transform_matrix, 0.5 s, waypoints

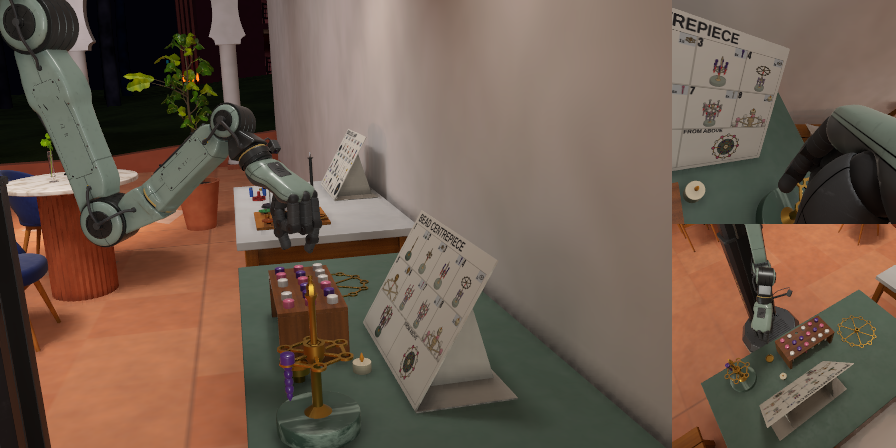R 536 -230 275, 2 -3 -100, 66 -75 3, 22, tips 19 28 149, 20 85 150, 8 52 89, -14 48 80. Camera 400 -1418 594, 17 96 -23, 98 -19 -5
matrix: 0.751 0.660 0.016 0.536 0.660 -0.750 -0.028 -0.230 -0.007 0.031 -0.999 0.275; gripper: 0.022; thumb: 0.019 0.028 0.149; index: 0.020 0.085 0.150; middle: 0.008 0.052 0.089; ring: -0.014 0.048 0.080

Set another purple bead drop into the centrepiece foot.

matrix: 0.723 0.691 0.014 0.565 0.691 -0.722 -0.020 -0.117 -0.004 0.024 -1.000 0.176; gripper: 0.021; index: 0.020 0.084 0.150; middle: 0.007 0.052 0.089
